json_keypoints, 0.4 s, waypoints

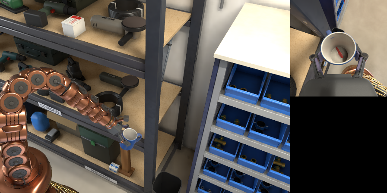R 433 -390 825, 24 -63 -74, -93 -35 0, 77. Camera -326 -869 1919, 66 34 -67, 47 -88 1
{"arm": {"points": [404.4, -315.3, 914.4, 478.2, -373.2, 825.3, 387.8, -407.5, 825.2]}}

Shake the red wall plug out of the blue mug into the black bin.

{"arm": {"points": [381.5, -414.8, 871.6, 461.4, -459.5, 782.6, 381.1, -492.4, 770.1]}}
